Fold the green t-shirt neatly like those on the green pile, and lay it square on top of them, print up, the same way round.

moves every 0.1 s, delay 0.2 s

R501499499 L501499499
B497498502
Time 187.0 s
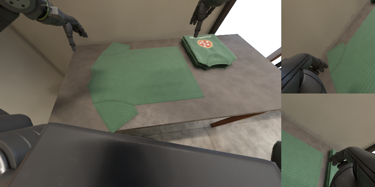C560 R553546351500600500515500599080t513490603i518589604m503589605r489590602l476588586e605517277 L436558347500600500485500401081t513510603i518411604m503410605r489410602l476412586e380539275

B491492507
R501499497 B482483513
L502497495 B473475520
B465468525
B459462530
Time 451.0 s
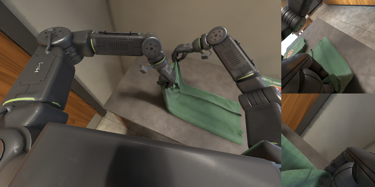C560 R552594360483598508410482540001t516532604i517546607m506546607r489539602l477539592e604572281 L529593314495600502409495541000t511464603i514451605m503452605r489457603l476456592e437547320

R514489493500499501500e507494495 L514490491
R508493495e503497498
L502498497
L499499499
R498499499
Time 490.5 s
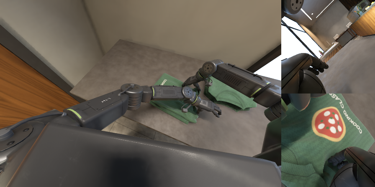C560 R587635336540590483417544536080t512489603i518587605m503590605r489590602l477588586e615566271 L598633293550584478423555533081t513511603i518413605m503411605r489410602l477412586e490588297

hold
hold
Rr500500499
Rm500500501
hold
hold
hold
hold
hold
Rr500500501
Rm500501499
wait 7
Rr500500499
hold
hold
hold
hold
hold
Rm500501501r500500501
hold
L498495499500500501500
L497490499501500501500
L496486499501500502500
L495485499501500502500e495492510
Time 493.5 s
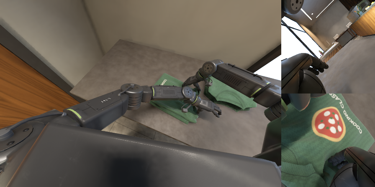C560 R587635336540590483417544536080t512489603i518587605m503590606r490590602l477588586e615566271 L598633293550584478423555533081t513511603i518413605m503411605r489410602l477412586e490588297

L495485499501500502500e496492509
Rm500500499 L495485499501500502500e496491509
L495485499501500503500e496490509
Rr500500499 L493486500501500503500
L492489501501500503500
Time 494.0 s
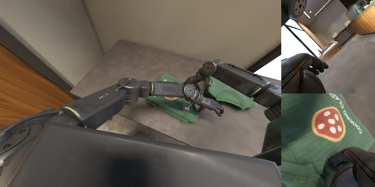C560 R587635336540590483417544536080t512489603i518587605m503590606r490590603l477588586e615566271 L597627293548586480421552534081t513511603i518413605m503411605r489410602l477412586e487584302

L490491502501500503500e493492508
Rm500501500 L489493503501499503500e492494508
L487493503501499503500e489494509
L485494505501499503500e487494509
L483494506501499503500e486496509
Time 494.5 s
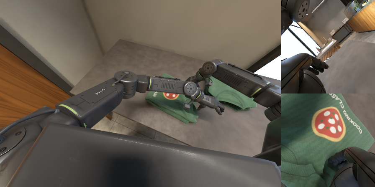C560 R587635336540590483417544536080t512489603i518587605m503589605r490590602l477588586e615566271 L593622293543588481419547534081t513511603i518412605m503411605r489410602l477412586e484579306

Rr500501501 L482495507501499503500e484498508
L480494508502498503500e483499508
L478494510502498503500e481500508
L477494511501498504500e479501507
L476496512501499504500
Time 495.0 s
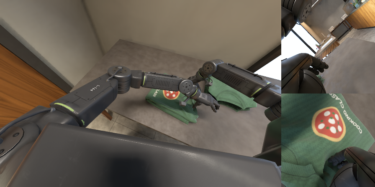C560 R587635336540590483417544536080t512489603i518588605m503590605r490591602l477588586e615566271 L586620297540590484416543533081t513511603i518413605m503411605r489410602l477412586e477577311

Rr500499500 L476496513501499504500
Rm501501501 L475497513501499504500
Rr500500499 L475497513501498504500
L476497513502498504500
Rm500501500 L477498513502498504500
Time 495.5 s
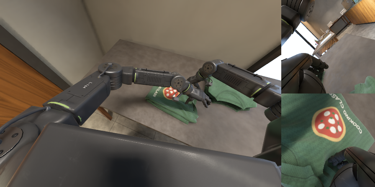C560 R587635336540590483417544536080t512489603i518588605m504590605r490590603l477588586e615566271 L576618302535593487413537532081t513511603i518412605m503411605r489410602l477412586e468575314

L478499513501497504500
L479499513501496504500
L480499513500493503500
Rm500501499 L481499513500491503500e484483507
L480499513500489503500e485480507
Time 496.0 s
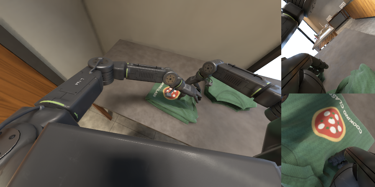C560 R587635336540590483417544536080t512489603i518588605m504590606r490590602l477588586e615566271 L566618309530595490409531528081t513511603i518413605m503411605r489410602l477412586e459571317

L480499514500489504500
Rr499500501 L480498513500489504500
L479499514500488504500
L479499515500488503500
L479500516500488503500
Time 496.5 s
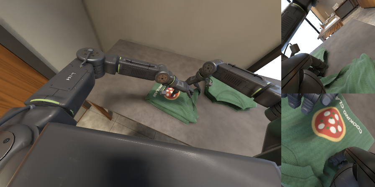C560 R587635336540590483417544536080t512489603i518588605m504590605r489590602l477588586e615566271 L558618315526596495405527514081t513511603i518413605m503411605r489410602l477412586e452563320

L481500515500488504500
L482500513501488504500
Rr501500500 L484499512501488504500
Rm499500500r501500499 L485499511500488503500
L487499510500488503500
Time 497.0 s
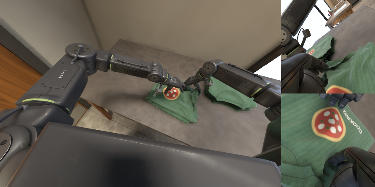C560 R587635336540590483417544536080t512489603i518588605m504590605r489590603l477588586e615566271 L549618322521598499402521496081t513511603i518413605m503411605r489410602l477412586e445560321

L489500509500489504500
L491499507500488504500
L494499505500488503500
Rm500501500 L496500503500485503500
Ri500502499 L499501502499481503500
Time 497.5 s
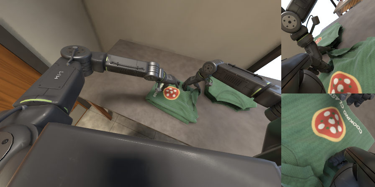C560 R587635336540590483417544536080t512489603i518588605m503590605r490590602l477588586e615566271 L544618327516599503404516478081t513511603i518413605m503411605r489410602l477412586e441562320

Ri500503499m500501501 L500502502499478502500
Ri500502499 L501503503498477502500e511512498
Rr499500501 L501504504498478502500e513510498
Rm501500500 L502505505498478502500e515509498
L503505504499478502500e517510498
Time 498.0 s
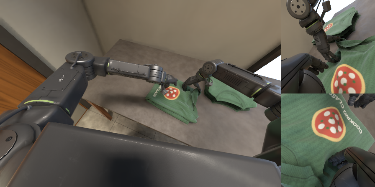C560 R587635336540590483417544536080t512489603i518589604m503590606r490590602l477588586e615566271 L543619329511599504413512451081t513511603i518412605m503411605r489410602l477412586e443567319

L503506504499478502500e519506499
L503507505499479502500e520503499
Rm500501499 L503507505499479502500e520504498
L503508504499480502500e520506497
Rr500500499 L502508504499480502500e521504497
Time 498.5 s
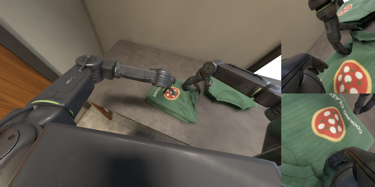C560 R587635336540590483417544536080t512489603i518589604m504589606r489590603l477588586e615566271 L544621331506600504434507425081t513511603i518412605m503411605r489410602l477412586e450570318

L502508503499481501500e522497499
L502509503498481501500e523492499
L502509503498481501500e522494498
L502508503499482502500e521499496
Rr501500500 L501509502499486502500
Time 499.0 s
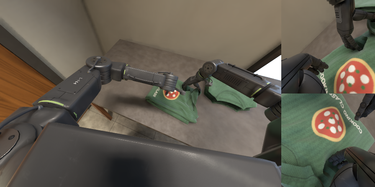C560 R587635336540590483417544536080t512489603i518589604m504590605r489590602l477588586e615566271 L545625333503600503460504408081t513511603i518413605m503411605r489410602l477412586e459571318

L500510501499491501500
Rm500501501 L500511501499494500500
Ri500499500 L500513501500496500500
Rr500500501 L501514500500497500500
Ri500500501 L501515499500497500500
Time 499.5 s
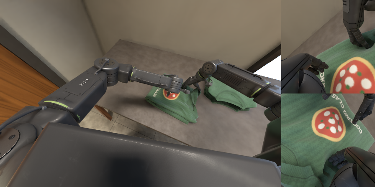C560 R587635336540590483417544536080t512489603i518589604m504590605r490590602l477588586e615566271 L546630335501600501479501402081t513511603i518412605m503411605r489410602l477412586e466572316

Ri500501500 L502515500
Rr499500500 L501516499500498500500
L501515500500498500500
Rm500501499 L501514499500497500500
L501510499
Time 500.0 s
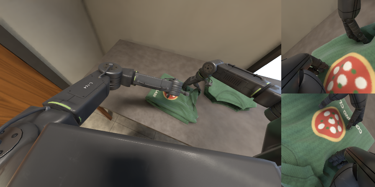C560 R587635336540590483417544536080t512490603i518589604m504590606r490590603l477588586e615566271 L547637335500600500483500401081t513511603i518412605m503411605r489410602l477412586e468576314

hold
L499501499
Rm499500500
Li500498499
hold
Li500497499
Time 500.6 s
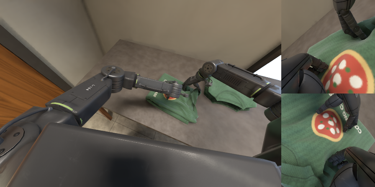C560 R587635336540590483417544536080t512490603i518589604m503590605r489590602l477588586e615566271 L548641335500600500486500401081t512511603i518413605m503411605r489410602l477412586e470579312

Rm500501500 Li500497499
hold
Lt501499500
R499499499r501500499
R499496498 L499501500e499506498
R498493498499501498500m501500500 L499502500e499509497
R497490498 L499504500e499511495
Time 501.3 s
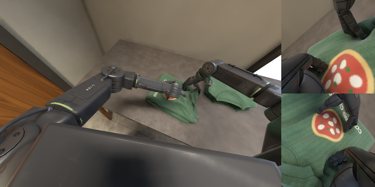C560 R587635336540590483417544536080t512490603i518589604m503590605r490590602l477588586e615566271 L548641335500600500486500401081t513510603i518411604m503411605r489410602l477412586e470579312

R497488498499502498500 L499503499e499510495
R497487497499502498500r499500501 L498503499t500499500
R498488497499502497500 Lt500498500
R498490497499502497500e500492503 L499501500500500500500m501500500
R499493496499502497500e500491503 Lt501497500
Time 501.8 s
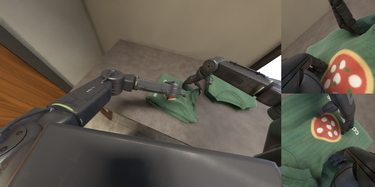C560 R586630335542589481419546537080t512490603i518589604m504590605r490590602l477588586e616564271 L548642335500600500486500401081t513510603i518411604m503411605r489410602l477412586e469582311

R501495493499502497500m499500500e502490501 L499501500t501496501
R504497490498502497500e504492497 Lm500500501
R508498487e505494494
R511497486498502498500
R513497486498502497500
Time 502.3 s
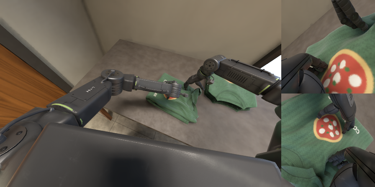C560 R587627332546586478423551538080t512490603i518589604m503590605r489590602l477588586e617560271 L548642335500600500486500401081t513509603i518410604m503410605r489410602l477412586e469582311

R512497487499502497500 Li499501500
R512497488499502498500
R512497489499502498500e506494492
R512497489499502498500e505492493 Lm500500499
R512497490499502498500e504492495
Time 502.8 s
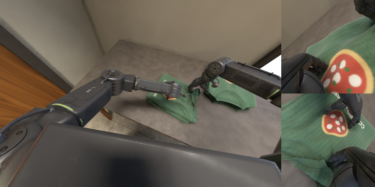C560 R593627327548584475426554539080t512490603i518589604m503590605r489590602l477588586e620559266 L548642335500600500486500401081t513509603i517411604m503410606r489410602l477412586e469582311

R512498491499502499500
R512499492499502499500 Li501500500
R511500492499502499500
R510500492499502499500
R509501492 Lm501500501
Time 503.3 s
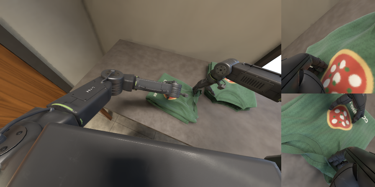C560 R599626323549583473428556541080t512490603i518589604m503590605r489590602l477588586e622556262 L548642335500600500486500401081t513509603i518411604m503410605r489410602l477412586e469582311

R509501493500502499500
R509501493 Li500501500
R507501494500501499500 Li500503500
R504500496 Li500503501
R502500498 Li500504501
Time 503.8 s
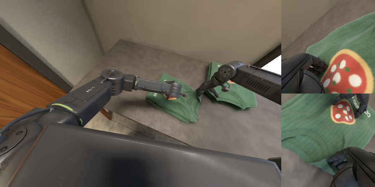C560 R603627320549582471430557542080t512490603i518589604m503590605r489590602l477588586e624556259 L548642335500600500486500401081t513509603i518412604m504410606r489410602l477412586e469582311

Li500505502
Li500505502
Li500505501
Lm500501500
hold
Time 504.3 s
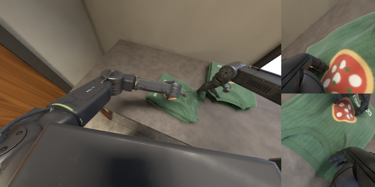C560 R605627319549582471430557542080t512490603i518589604m503590605r489590602l477588586e624556258 L548642335500600500486500401081t513509603i518416606m504410606r489410602l477412586e469582311

Lt500497500m499500499
hold
Li500502501
Li500503501
hold
hold
Lm500499501
hold
hold
Li500502500
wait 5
Lm500499499
hold
hold
Lt501499501i499502501
hold
hold
Li500502500
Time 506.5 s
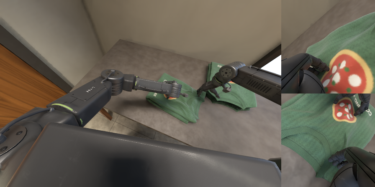C560 R605627319549582471430557542080t512490603i518589604m503590605r489590602l477588586e624556258 L548642335500600500486500401081t513508603i517419606m503410605r489410602l477412586e469582311

Li500501500
Li501500500
Lm500500501
Li500499500
hold
Li500499499
Li500499499
Li500498499
hold
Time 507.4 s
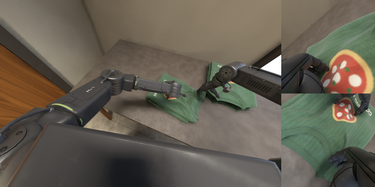C560 R605627319549582471430557542080t512490603i518589604m503590605r489590602l477588586e624556258 L548642335500600500486500401081t513508603i517419606m503410606r489410602l477412586e469582311

Li500500501
hold
Li500501500m500501499
hold
Lt500499500i501499499
Rt500502501i500493501m500496500r500497500l500498501 Li501498499
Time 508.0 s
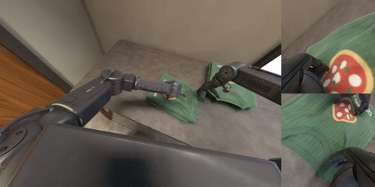C560 R605627319549582471430557542080t512490603i518589604m503590605r489590602l477588586e624556258 L548642335500600500486500401081t513508603i517418606m503410605r489410602l477412586e469582311

R497496500501501501500t500504501i500492501m500494500r500495500l500497502
R496493501502501503500t500505501i500494501m500494500 Li500499500
R494491501503501504500t500505501m500494500r500496500 Li500501501
R494492502503501505500r500496500l500497502 Li500502501m500500501
R492494502503501506500l500497502
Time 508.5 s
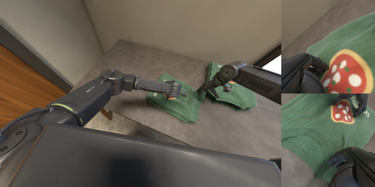C560 R604626320547583472429555544076t512493604i518581605m503584605r489585602l477585587e624555257 L548642335500600499486500401081t513508603i518417605m503411605r489410602l477412586e469582311

R491496503504501507500 Li500502500
R489498503505501508500t500501500i500501500
R488499503506502509500t500506501i500496500m500498500 Li500501500
R487500503506502509500t500500499i500499500m500500501
R486501503507502509500t500504500i500498500m500499500
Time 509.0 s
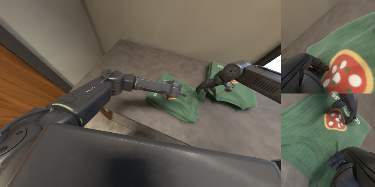C560 R600624321538589476425545548071t512497605i518581606m503580605r489582602l477581589e625555255 L548642335500600500486500401081t513508603i518418606m503411606r489410602l477412586e469582311

R485502503507501509500t501513501i500494501m500496500 Li500502500
R484503503507501510500t500498500i500501500m500501500
R485504503507501510500t500495499
R486505503507502510500 Lt501499500i499503501
R487505503507502510500
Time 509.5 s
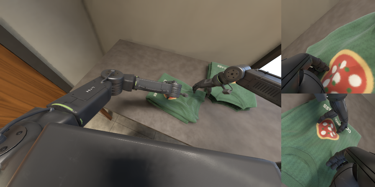C560 R593625323524596485420529553062t513503606i517578606m503579605r489582602l477581589e626556253 L548642335500600500486500401081t513508603i518419606m503411606r489410602l477412586e469582311

R487506503506502510500
R488507502506501509500i500501500
R489509502506500509500 Li500502500m500499499
R490511501506500508500
R492514501505500507500
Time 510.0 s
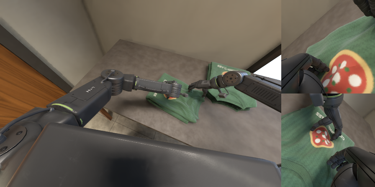C560 R587628325510599494419512557069t513498605i518581606m503581605r489582602l477581589e626559250 L548642335500600500486500401080t513508603i517420606m503411605r489410602l477412586e469582311

R494515500504501505500 Li501501500
R497516500503500503500e498505503
R498515500502500502500 Li501502501
R499516499 L499500499m500500501
R500516499
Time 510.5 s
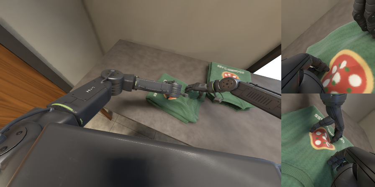C560 R585635326501600500418501558070t513498605i518581606m503581605r489582602l477581589e626562250 L548642335500600500486500401080t513508603i517420606m503410605r489410602l477412586e469582311

R500514500 L499500499
R500509500 Lt500499500i500501500
Ri500499500
Li500499500
Ri500498500 Lt500498501
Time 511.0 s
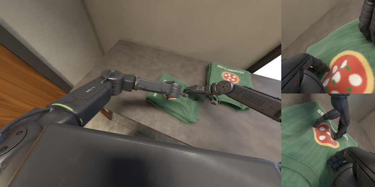C560 R585641326500600500418500558070t513498605i518582605m503581605r489582602l477581589e625564251 L548642335500600500486500401079t513507603i518421607m503410606r489410602l477412586e469582311

Li500499500
hold
Ri500498500 Lt500499499i500498499m500500499
Lt500499499
Lt500499500i499497499
hold
Ri500498501 Lm500500501
